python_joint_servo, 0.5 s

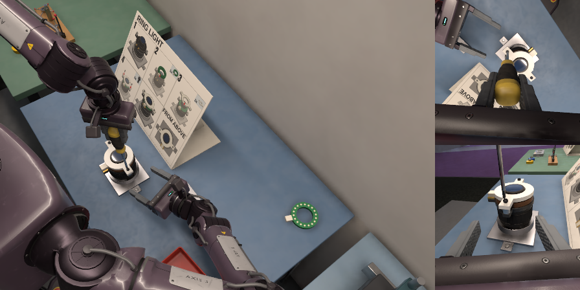R joints 75 64 -124 116 3 36 -134, 329 -37 974, -8 97 -22, 100 8 0, 80. L joints 143 19 -109 125 -59 41 49, 322 21 1157, 0 0 -100, -49 87 0, 28. Torso joints 793. Base. Camera 73 -474 1937, 43 32 -85, 64 -77 4
right.servo_j([1.311, 1.114, -2.165, 2.029, 0.049, 0.623, -2.345])
right.gripper.move(0.080)
left.servo_j([2.503, 0.332, -1.899, 2.186, -1.029, 0.711, 0.849])
left.gripper.move(0.028)
torso.move(0.793)
base.move(0.000, 0.000, 0.000)

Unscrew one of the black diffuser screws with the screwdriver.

right.servo_j([1.308, 1.112, -2.166, 2.026, 0.050, 0.624, -2.346])
left.servo_j([2.615, 0.298, -2.005, 2.200, -0.875, 0.745, -0.161])
left.gripper.move(0.000)
torso.move(0.794)
